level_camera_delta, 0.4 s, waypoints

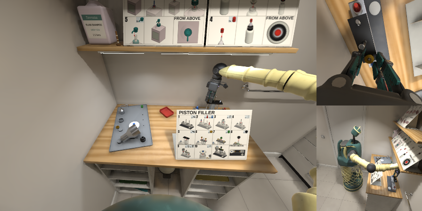R 410 470 703, 0 100 0, -61 0 -79, 31. Base. Camera 642, 0 61 79, 100 0 0

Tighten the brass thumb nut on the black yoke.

R498489501500471500500 B500500500
